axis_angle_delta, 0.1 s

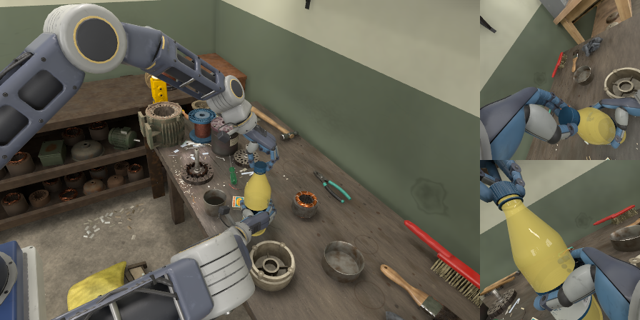R 842 219 105, 46 87 -17, 89 -46 5, 68, tips 15 -1 105, 18 79 105, 3 79 105, -11 80 102. L 841 218 256, 0 0 -100, -81 59 0, 25, tips 15 -18 104, 20 -58 105, 4 -55 104, -9 -36 47. Camera 447 -304 768, 42 67 -61, 87 -49 6

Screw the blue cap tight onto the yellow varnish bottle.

right position: 0.0 0.0 0.0; rotation: -0.02 0.34 0.94 0.2; gripper: 5.3; thumb: -0.1 3.8 -0.4; index: 0.0 -2.0 0.0; middle: 0.1 -1.4 -0.1; ring: 0.0 -0.6 0.1
left position: 0.0 0.0 0.0; rotation: 0.00 0.01 -1.00 8.0; gripper: 1.0; thumb: 0.0 -3.1 -1.2; index: -0.2 1.9 -0.6; middle: 0.0 1.4 -0.6; ring: 0.0 0.0 0.0
